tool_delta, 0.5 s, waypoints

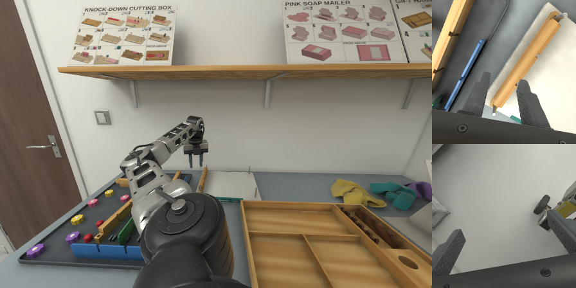R 279 197 -337, -26 88 -39, -84 0 55, 110. L -98 313 644, -4 99 13, 96 0 27, 36. Base. Head 80 18. Camera 449, 0 31 95, 100 0 0

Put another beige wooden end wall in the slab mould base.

R500500500 L482434482508497430500 E500500
